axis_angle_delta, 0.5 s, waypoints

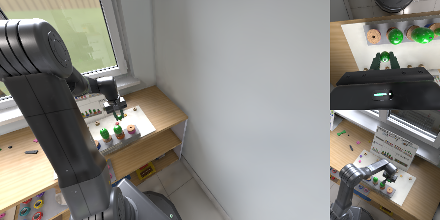R 403 -325 157, 0 1 -100, 37 93 1, 25. Base. Camera -121 -69 701, 43 -59 -69, -81 -59 0

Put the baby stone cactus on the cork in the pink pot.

position: -5.4 -1.8 -3.1; rotation: -0.56 0.83 -0.07 0.3; gripper: 1.6
